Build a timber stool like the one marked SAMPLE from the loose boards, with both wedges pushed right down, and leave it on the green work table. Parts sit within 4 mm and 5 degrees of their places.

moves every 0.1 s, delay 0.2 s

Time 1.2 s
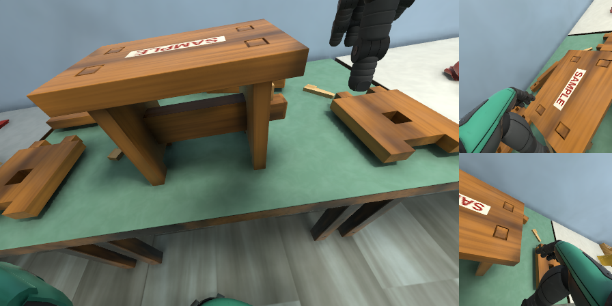C547 R532517299501600499528500596096t515488623i521606624m504606625r487607622l472604602e599507256 L451492310500600501472501404096t515512623i521394624m504394625r487393622l472396602e392509273 E519527

hold
R500497499 L500497499
R500492498e500491496 L500492498e499493497
R499485498501500500500e500482492 L499486497501500500500e498486495
R499479497e500476489 L499480496e498481495
R499476497e499473489 L499477497e500479497
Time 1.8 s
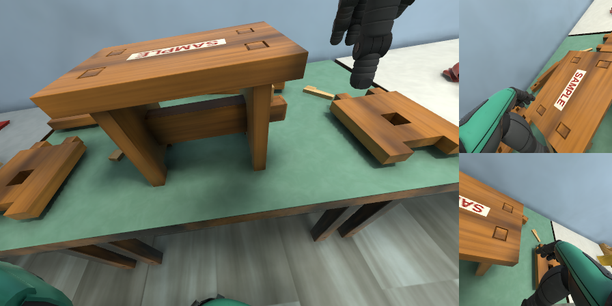C547 R533517299501600500528500596096t515488623i521606624m504606625r487607622l472604602e599507256 L451491310500600501472501404096t515512623i521394624m504394625r487393622l472396602e392509274 E519527

R500474499e498473489 L500473499e504478501
R500476500e498475490 L500476500500500500500e503480501
R500478501501500500500e498475490 L500479500e501480498
R500481500e499477490 L500481500e499480496
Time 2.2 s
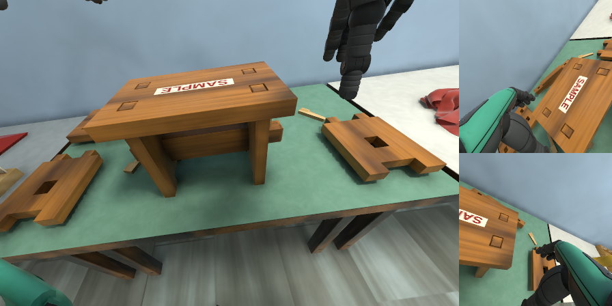C543 R534518305501600500529500596096t515488623i521606624m504606625r487607622l472604602e600509257 L453493316500600502471502404096t515512623i521394624m504394625r487393622l472396602e395513280 E519527

R500479499e499476490 L500479499e500479496
R500479500500500500500e498476491 L500480499e500480497
R501480500e498477492 L500480500e500480497
R500480500e498476491 L500480501e500479496
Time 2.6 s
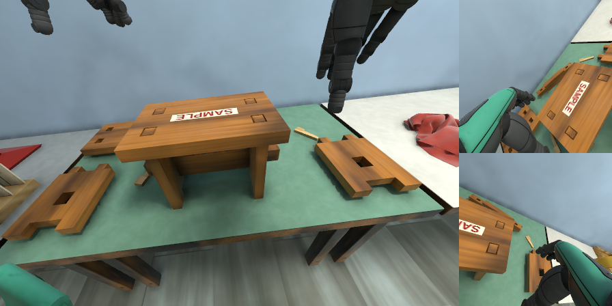C540 R536521310501600501529499596096t515488623i521606624m504606625r487607622l472604602e601510258 L455496321500600502471502404096t515512623i521394624m504394625r487393622l472396602e397516285 E519527

R500481500e498477492 L500481501e500481496
R500483500e498480493 L500482500e501483498
R501482501e498480494 L501482501e502482499
R501479501500500500500e498477493 L501480501e502480498
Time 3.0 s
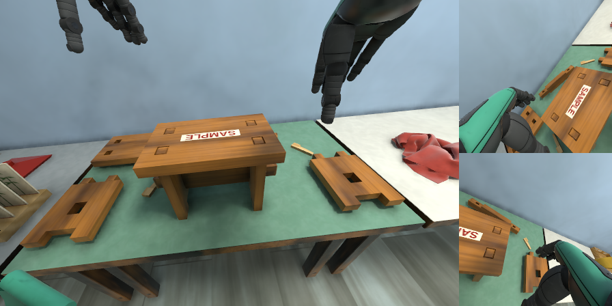C537 R538524315501600501530499596096t515488623i521606624m504606625r487607622l472604602e602512259 L457499327500600502471502404096t515512623i521394624m504394625r487393622l472396602e399519289 E519527

R500479500e497475493 L500479500e501479497
R500479500e497476493 L500479500e502480498
R500482500e498479494 L501482501e503483499
R500484501e498482495 L501484501e503484500
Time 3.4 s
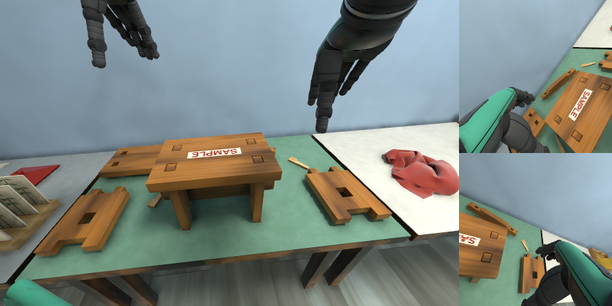C534 R540527321501600501530499595096t515488623i521606624m504606625r487607622l472604602e603512261 L459502333500600502470502405096t515512623i521394624m504394625r487393622l472396602e402521294 E519527

R501484502499500500500e498481495 L500484502e502483499
R501486501e499482495 L500486501499500500500e499483497
R500491500e500486496 L501491500e498487496
R500497500 L501497501
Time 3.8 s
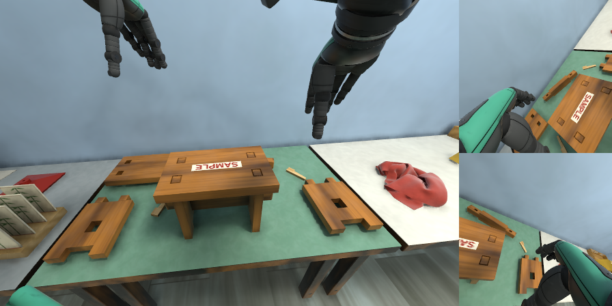C533 R541530325501600500530500595096t515488623i521606624m504606625r487607622l472604602e603514262 L460504337500600501470501405096t515512623i521394624m504394625r487393622l472396602e404524297 E519527

L500501501500500501500
hold
R500498501 L500498501
hold
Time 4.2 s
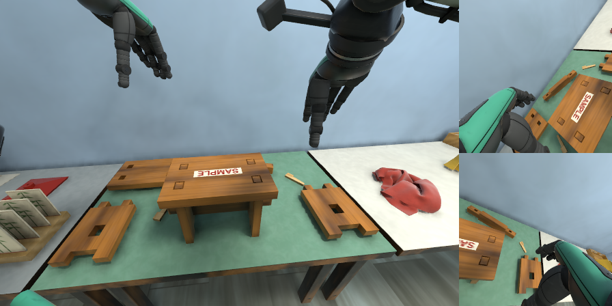C532 R542533326501600500530500595096t515488623i521606624m504606625r487607622l472604602e603515263 L461507339500600500470500405096t515512623i521394624m504394625r487393622l472396602e404525297 E519527

E499501
E484510
E459526
E436542
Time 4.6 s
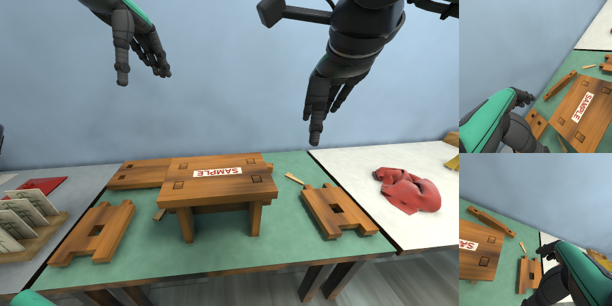C533 R541532327501600500528500596096t515488623i521606624m504606625r487607622l472604602e603514264 L459507338500600501471500404096t515512623i521394624m504394625r487393622l472396602e403524296 E518527

E430546
E446536
hold
hold
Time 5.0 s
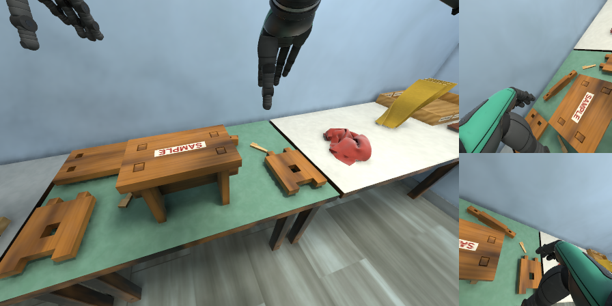C543 R514528335501600500503500600096t515488623i521606624m504606625r487607622l472604602e590511290 L432503324500600500497500400096t515512623i521394624m504394625r487393622l472396602e389520269 E503537

hold
hold
hold
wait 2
Lm500503500
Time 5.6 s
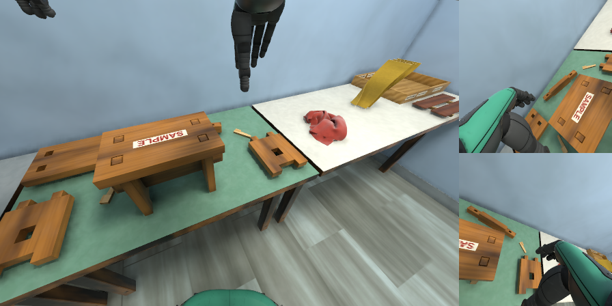C544 R509528335501600500498500600096t515488623i521606624m504606625r487607622l472604602e587510294 L428502321500600500502500400096t515512623i521394624m504394625r487393622l472396602e387520264 E500539

Li498500500m500520498r500513502l500503502
Li496500500m500547483r501546492l502524507
Li495500500m502555459r502560468l506556494
Lm503537455r502547450l507560465
Li498500500m502514469r502519457l504536454
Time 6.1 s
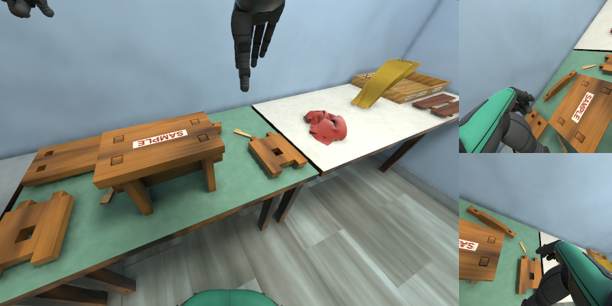C544 R509528335501600500498500600096t515488623i521606624m504606625r487607622l472604602e587510294 L428502321500600500502500400083t515512623i518395624m504432615r488428619l473413609e387520264 E500539

Lr501504477l501507468
Lr500500492l500499487
Lm500500499l500499496
Rm500497500 Lr500500499l501500498
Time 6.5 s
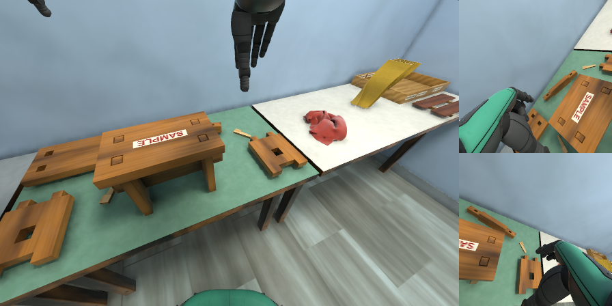C544 R509528335501600500498500600096t515488623i521606624m504606625r487607622l472604602e587510294 L428502321500600500502501400071t515512623i515395624m506457575r490460568l478461563e387520264 E500539

Ri498500500m500480498r500487501l500497502 Lr500500499l501500498
Ri496500500m501453483r500460494l502476507
Ri495500500m502445459r502440468l506444494
Rm502463455r503451451l507440465
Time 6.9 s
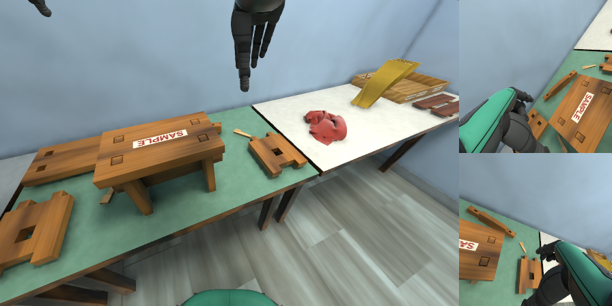C544 R509528335501600500498500600090t515488623i519605624m504580621r487588622l472596606e587510294 L428502321500600500502500400071t515512623i515394624m506457575r490460566l479461560e387520264 E500539

Ri498500500m501486469r503478455l504465454
Rl501493468
Rl500501487
Rt500501500i500499500r500500497l501501495 Lt500499500i500501500
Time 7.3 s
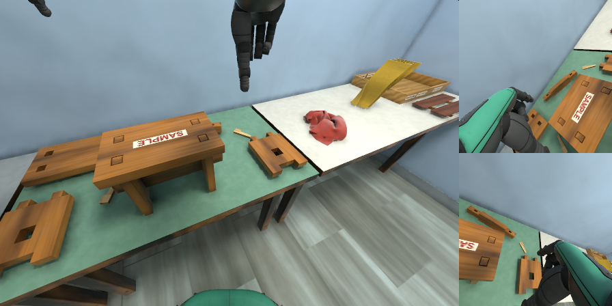C544 R509527335501600500498500600071t515488623i516605624m506544576r490540571l478538568e587510294 L428502321500600500502500400071t515512623i515394624m506457575r490460566l479461560e387520264 E500539

R500502500t500506502i500493502 Lt500494502i500506502
R500504500t500511501i500488501 Lt500489501i500511501
R500506500t500515501i500485501 Lt500485501i500515501
R500506500i500489500 Li500511500
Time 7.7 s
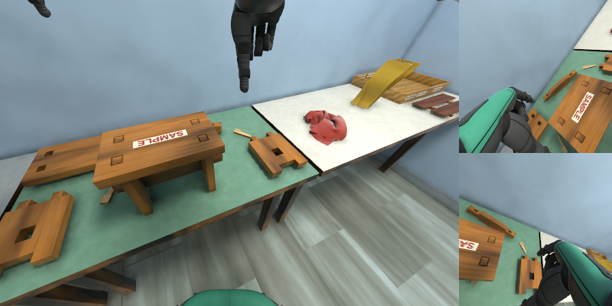C544 R509528335501600500498500600065t515491624i515601625m506543575r490540566l479539560e587510294 L428502321500600500502500400066t515509624i515398625m506457575r490460566l479461560e387520264 E500539

R500504499t500510500i500489500 Lt500490500i500510500
Rt500504500i500495500 Lt500496500i500505500
R500500500t500505500i500496500 Lt500495500i500504500
Rt500503500 Lt500496500i500503500
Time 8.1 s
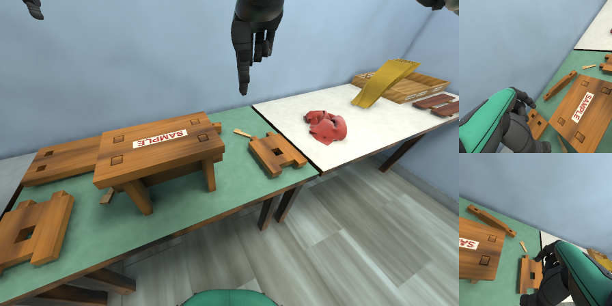C544 R509530335501600500498500600042t515507625i515584626m506543575r490540566l479539560e588511294 L428502321500600500502500400042t515493625i515415626m506457575r490460566l479461560e387520264 E500539

Rt500503500
Rt500503500 Lt500497500
Rt500505500i500494500m500500499l500500499 Lt500495500i500506500m500500499r500500499 B502502506
Rt500499500i499500500 Lt500501500i499500500r500499500 B506506519
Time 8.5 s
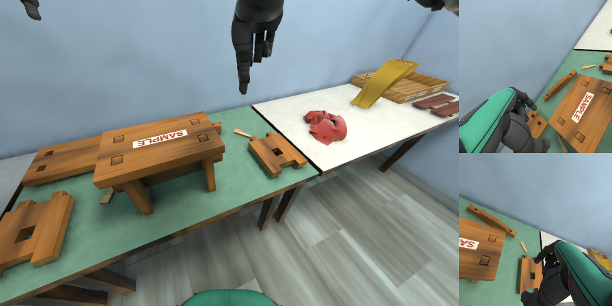C544 R509530335501600500498500600037t515510625i515582626m506543575r490540566l479539560e588511294 L428502321500600500502500400036t515489625i515418626m506457575r490460566l479461560e387520264 E500539

Rt500500499i500501500 Lt500501500 B512510535
Rt500499500i500502500 Lt500501500i500498500 B516515550
Lm500500501 B519519560
B521521566
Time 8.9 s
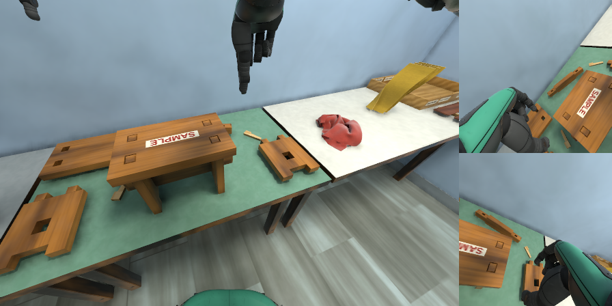C544 R509530335501600500498500600035t515512624i515581626m506543574r490540566l479539559e589511292 L428502321499600501502501400035t515488625i515419626m506457574r490459566l479461560e388520266 E500539

B522521567
B520519563
B517516554
B513512541
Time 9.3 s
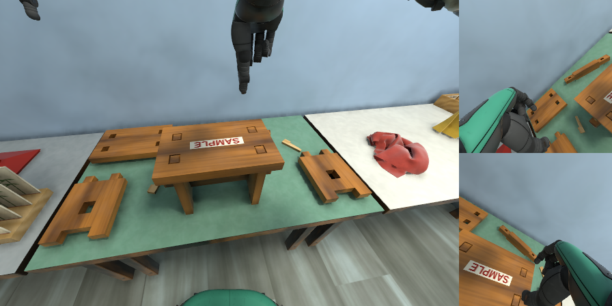C544 R509530335501600500498500600035t515512625i515581626m506543574r490540566l479539559e591511290 L428502321500600500502500400035t515488625i515419626m506457575r490459566l479461560e389520265 E500539

B508507525
hold
hold
hold
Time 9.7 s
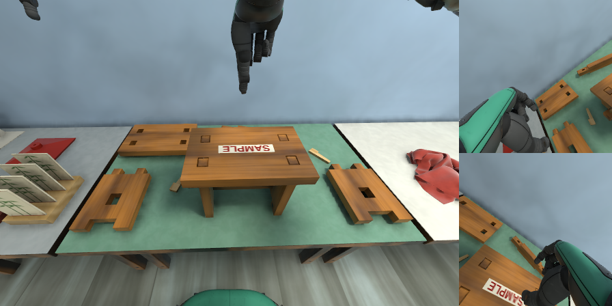C545 R509530335502600500498500600035t515512625i515581626m506543574r490540566l479539559e589511293 L428503321500600500502500400035t515488625i515419626m506457575r490459566l479461560e388520264 E500539

hold
hold
R506505502500503499500 L497507503500503500500e496502494
R517511503499506499500 L498515504500506499500e491505486
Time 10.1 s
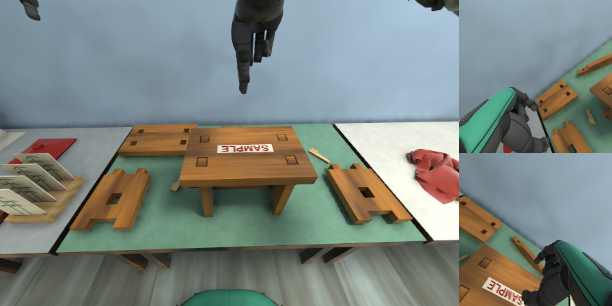C544 R509530335501600500498500600035t515512625i515581626m506543574r490540566l479539559e588511294 L428502321499600501502501400035t515488625i515419626m506457575r490459566l479461560e387520264 E500539

R531519505498511499500l500500501e519504491 L497526506499511499500e487510481
R542526508498515498500e525503487 L496535508499515499500e487517480
R549530510498518498500e527507486 L494542511499517498500e487519480
R551533511498519497500 L494545513499519498500
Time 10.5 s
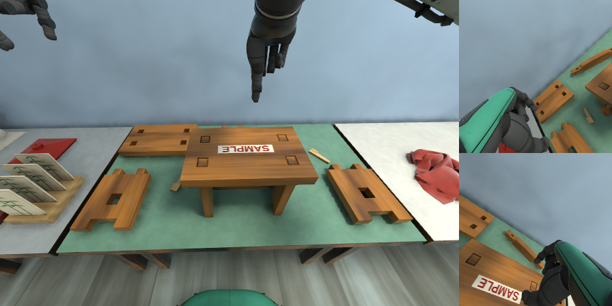C544 R521539338503600498514502599035t515512625i515581626m506543574r490540566l479539560e596513291 L427513324500600499486499401035t515488625i515419626m506457575r490459566l479461560e382525257 E500539

R552534511497519497500 L493546513498519498500
R552534510497519497500 L493546512498519498500
R552533510497519497500 L494546512499519498500
R552533510497519497500 L494545512499519498500
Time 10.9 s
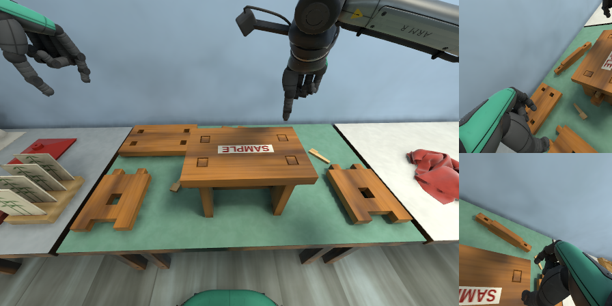C544 R541551342505600494538504592035t515512625i515581626m506543574r490540566l479539560e604518286 L425531329502600496462497408035t515488625i515419626m506457575r490459566l479461560e380530251 E500539

R553534510498519497500 L494545512499519498500
R553534511498519497500 L494546512499518499500
R553533511498519497500 L494546512499518499500
R552533510497519497500 L494546512498519498500
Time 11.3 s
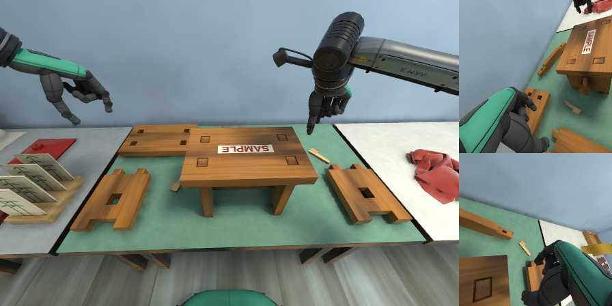C544 R564566347506599488563505578035t515512625i515581626m506543574r490540566l479539560e612524281 L422550335503600493437497423035t515488625i515419626m506457575r490459566l479461560e379534248 E500539

R552534510497519497500 L494546512498519498500
R552534511498519497500 L494546512499519499500
R552534511498519497500 L494545511499519499500
R552533510498519497500 L495545511499519499500
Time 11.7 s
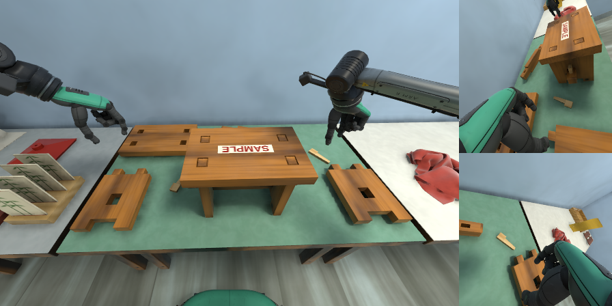C544 R587581351506598482583506556035t515512625i515581626m506543574r490540566l479539560e615530278 L419570340504599490418497443035t515488625i515419626m506457575r490459566l479461560e381540253 E500539

R552533510498519497500 L495545512499519499500e516514526
R552533510498519497500 L495546512498519499500
R551534510498519497500 L494544512498519500500
R547534510499517497500 L495544510499518500500
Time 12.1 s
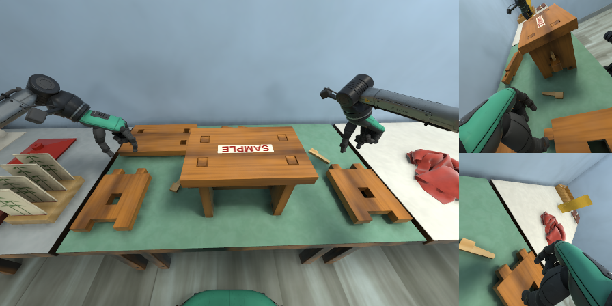C544 R609595356504597477595504530035t515512625i515581626m506543574r490540566l479539560e614535279 L417590345503599487405499469035t515488625i515419626m506457575r490459566l479461560e386547263 E500539

R536532507499513498500 L496540508500514499500
R524529505500509498500 L497534505500509500500
R512521503500505499500 L498524502500505501500
R503513501 L499515500
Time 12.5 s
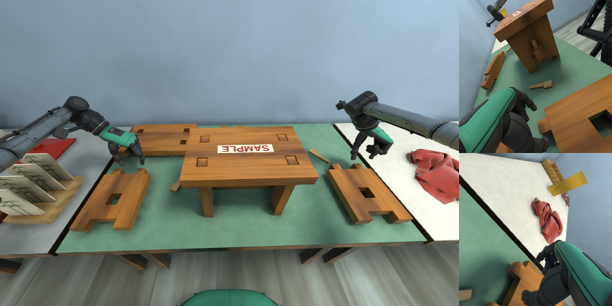C544 R629611360501596473600501506035t515512625i515581626m506543574r490540566l479539560e604543288 L415610349501599485400500493035t515488625i515419626m506457575r490459566l479461560e399554277 E500539

R499506501
L500501500500500500500
hold
hold
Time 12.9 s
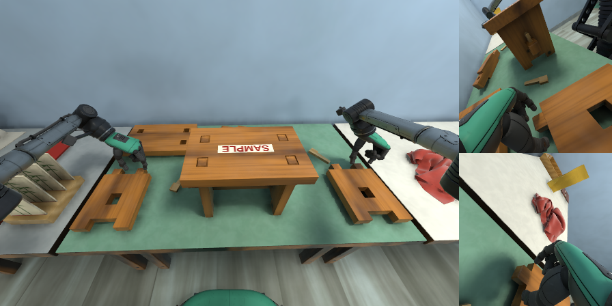C544 R630615360501596473600500504035t515512625i515581626m506543574r490540566l479539560e602545289 L415614350500599485400500495035t515488625i515419626m506457575r490459566l479461560e402556279 E500539

hold
hold
L499499499
R499499500
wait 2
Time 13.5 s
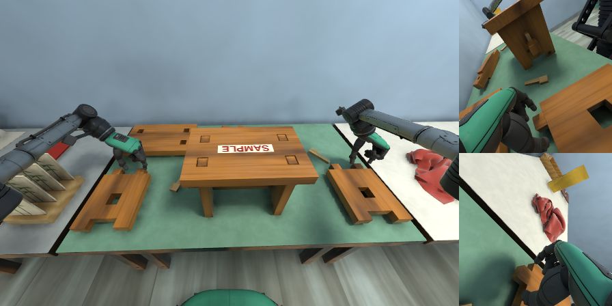C544 R630615360501596473600500504035t515512625i515581626m506543574r490540566l479539560e602545289 L414614350500599485400500495035t515488625i515419626m506457575r490459566l479461560e402556279 E500539

R500500500
hold
R500502500 L501502500
R500505500 L502505500
R501511499 L503510500
R501517499501499499500 L505516501500500499500
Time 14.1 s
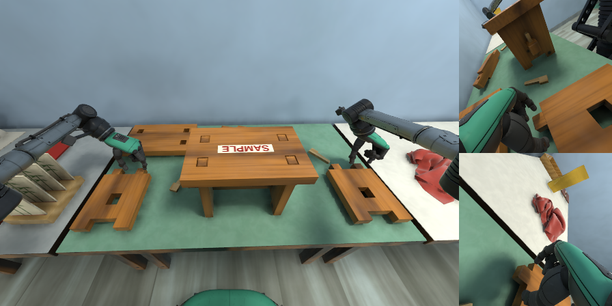C544 R629615361501596473600500504035t515512625i515581626m506543574r490540566l479539560e601546289 L415615350500599485400500495035t515488625i515419626m506457575r490459566l479461560e402556279 E500539

R502517499 L505517501
R502513499 L504513501
R501508499 L502507500501500500500
hold
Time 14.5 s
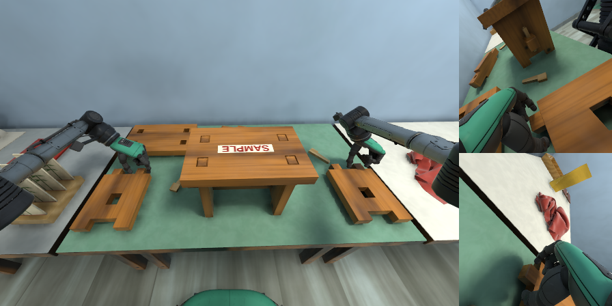C544 R630622360502597474600499505035t515512625i515581626m506543574r490540566l479539560e600549290 L416621350501599484400501495035t515488625i515419626m506457575r490459566l479461560e405558281 E500539

hold
hold
hold
Rt500505500i500495500 Lt500495500i500505500
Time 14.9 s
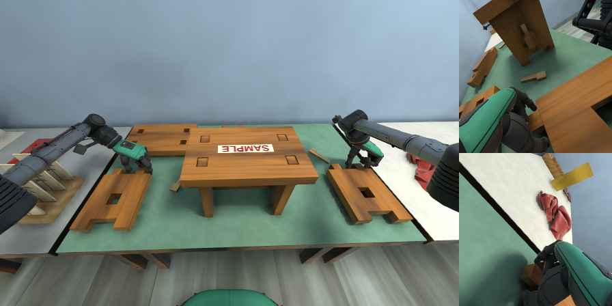C544 R630623360502597474600499505035t515512625i515581626m506543574r490540566l479539560e599549290 L417622350501599485400501495035t515488625i515419626m506457575r490459566l479461560e405559280 E500539

hold
Ri500495500 Li500505500
Rt500504500i500494500 Lt500496500i500506500
Rt500504500i500494500 Lt500496500i500506500
Rt500504500i500494500 Lt500496500i500506500
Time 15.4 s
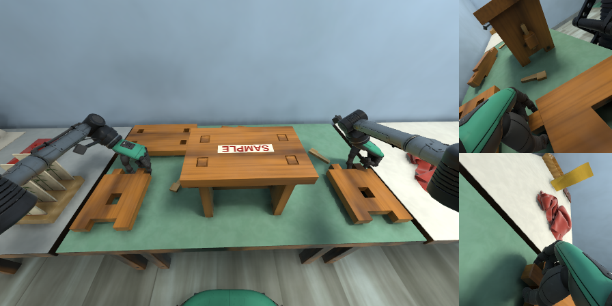C544 R630623360502597474600499505028t515517625i515576626m506543574r490540566l479539560e599549290 L417622350501599485400501495027t515483625i515424626m506457575r490459566l479461560e405559280 E500539

Rt500505500i500494500 Lt500495500i500506500
Rt500505500i500494500 Lt500495500i500506500
Rt500505500i500498500 Lt500495500i500506500
Rt500505499 Lt500494499i500501499
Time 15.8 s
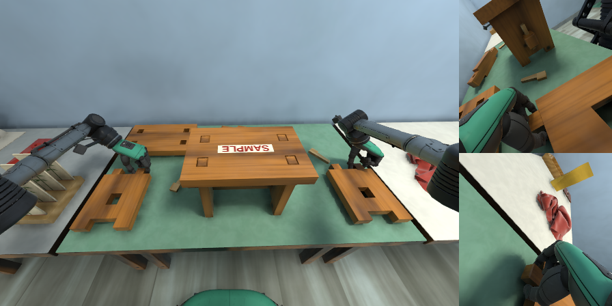C544 R630623360502597474600499505019t515522625i515569626m506543574r490540566l479539560e599549290 L417622350501599485400501495018t516478625i515432626m506457575r490459566l479461560e405559280 E500539

Rt500505499 Lt500497499
Rt499500500i500497499 Lt500487497i502516496m500500498r500500499l500499499
Rt501512497i502484495m500501499r500500499l500500498 Lt502476492i505530490m500500497r500500497l500500498
Rt502524492i504471490m501500497r500500497 Lt503466486i506538483m500500497l501500497
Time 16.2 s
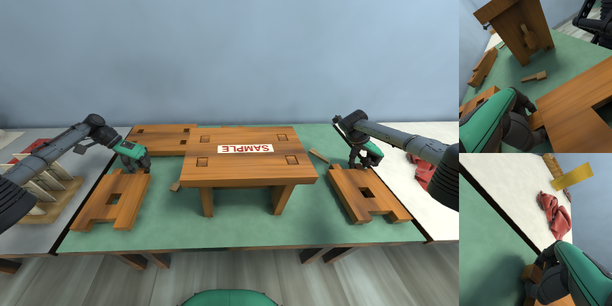C544 R630623360502597474600499505015t515526624i515569626m506543574r490540566l479539560e599549290 L417622350501599485400501495014t516474624i515432625m506457575r490459566l479461559e405559280 E500539

Rt504534486i506465485l501500497 Lm500500497r500500497l501500497
Ri505466485m500500497r500500497 Lm500500497r500500497
R499496499m500500497r500500497l501501497 L500497500t505466486m500500497r500500497l500500498
R500491498502500500500m500500497r500500497 L500492499t507466486i504535483m500500497r500500497l500500498
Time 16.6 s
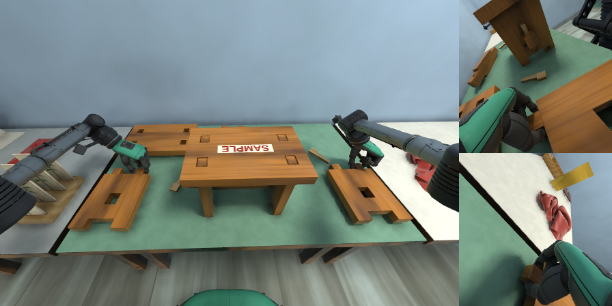C544 R630623360502597474600499505012t515527624i515566625m507543571r490540563l479539557e599549290 L417622350501599485400501495012t513473624i518435626m506456570r490459562l479461556e404559280 E500539

R501482495504500500500m500500497r500500497l500500498 L500482496499500500500
R501470490506501500500m500500497r500500497l500500498 L501470492498500500500t508466486m500500497r500499497l500499498e485489491
R501460484507501500500 L501462486498500500500e479486486
R501455479507500501500m500500497r499501498l500501498 L501457481498500499500m500500497r500499498l500499498e477486482
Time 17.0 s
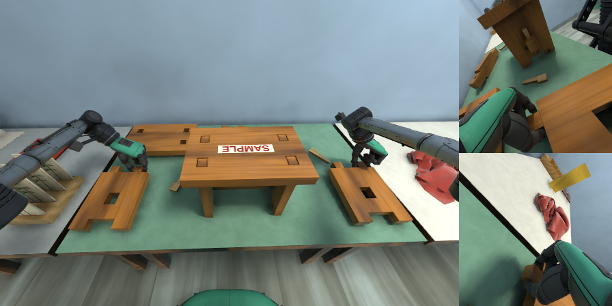C544 R630618358502598478600499505012t516528624i516566625m507543567r491540560l479540554e604547286 L417617349501599484400501495012t513473624i516435626m506456567r490460559l479461554e402558278 E500539

R501454475507500501500 L501456477497500499500e477487479
R501456472506500501500e527482462 L501457474497500499500m500499498r499499499l500499499e478487478
R501460468506500500500m500501499r500501499l500501499e524485460 L501460470497499499500e478487475
R501463464506500500500 L501463466497499499500e479486472
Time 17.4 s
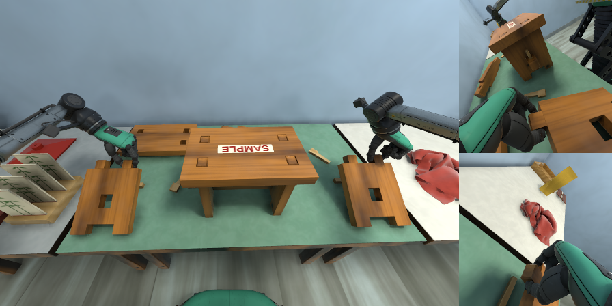C544 R631598348501600490600499505012t516528624i516566625m507543564r490541557l478541552e622536269 L418597339501598481400500496012t514473624i516435626m507456564r490458557l478459552e390551268 E500539

R501467459506500501500 L501467462497500499500e481487471
R501471457506500501500m500501499r500502499l500500499 L501471459497500499500e482485468
R502476454506500500500 L501476457496499499500e483483464
R502480453506500500500 L501480455496499499500
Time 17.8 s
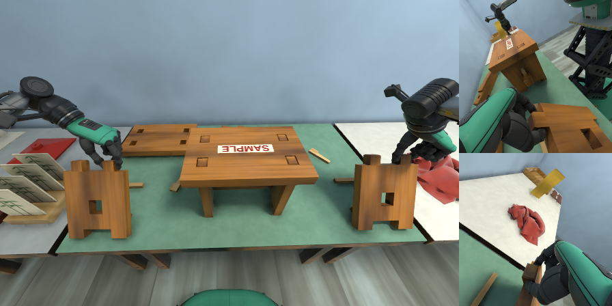C544 R631586334501600500600499505012t516528624i516566625m507544563r490541556l478542551e629533254 L418585325501598479400500496013t515473624i516435626m506455563r490458557l478459551e384546258 E500539

R502483453506500501500 L501483456497500499500
R501483456505500501500 L501484458497500499500
R501478466504500500500 L501478467
R501469479 L500468480498500499500t506465485i506534484r500499499
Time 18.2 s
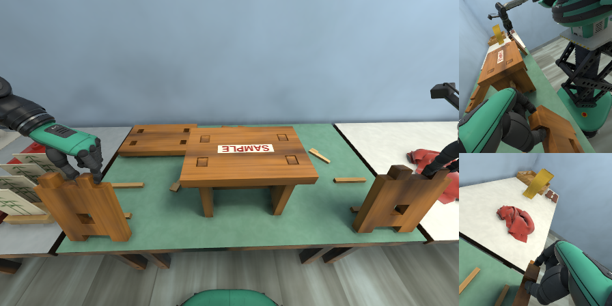C544 R632578315500599510600499505013t516528624i516566625m507545562r490543556l478542551e633534230 L419577306501597475400500496013t516474624i516435626m506455563r490458557l478459551e377538242 E500539

R501467490500500501500 L499466492
R500473497 L499474499
R500483500 L500484501
R500492500 L500492500
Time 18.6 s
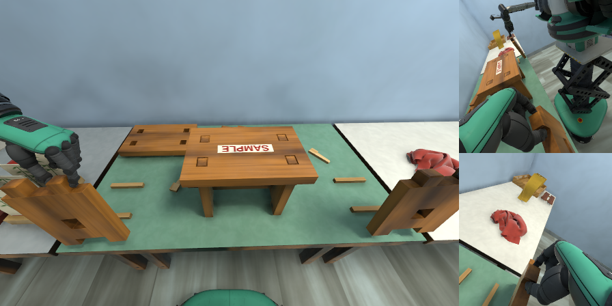C544 R632566307501599514600499505013t515527624i516565625m507545562r490543556l478542551e632534219 L419565298502596474400501496013t517474625i515436625m507455563r490457556l478459551e376532233 E500539

Rt505535485i505468485
hold
hold
B503497504
